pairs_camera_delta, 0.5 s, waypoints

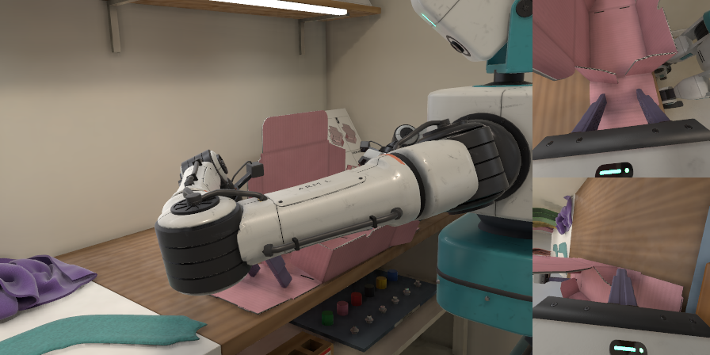R 200 94 1206, -62 75 -21, 50 60 63, 0. L 4 182 918, 40 73 55, 73 11 -68, 71. Base. Camera 380, -4 -98 -20

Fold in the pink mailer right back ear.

R: position x=+7 y=+5 z=-29 rotation rx=+3.2 ry=+2.6 rz=+1.7 | L: position x=+0 y=+11 z=+2 rotation rx=-0.4 ry=+0.2 rz=+0.5 grip=-2 | base forward=+0 left=+0 turn_left=+0.0
